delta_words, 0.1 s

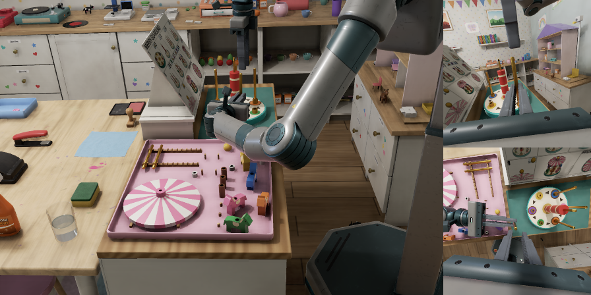R 48 534 1461, 0 100 0, 33 0 95, 26. L 34 648 1450, 30 10 95, 95 0 -31, 9. Base. Camera 1570, -3 50 86, 100 5 0

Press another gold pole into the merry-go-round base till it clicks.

R right 0 L right 15 up 2 away 13 tipaway 5 cw 1 tipright 2 close 9 B500500500
